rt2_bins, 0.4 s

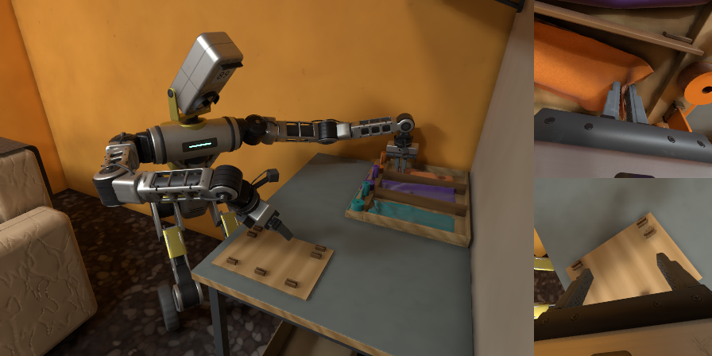R 509 64 850, -14 60 -79, 97 22 0, 100. L 286 762 762, -3 14 -99, -82 -57 -5, 11. Base. Camera 1123 -258 1321, -81 40 -44, 45 89 -1

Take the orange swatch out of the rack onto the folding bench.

0 128 128 128 128 128 128 24 131 130 130 128 128 129 243 128 128 128
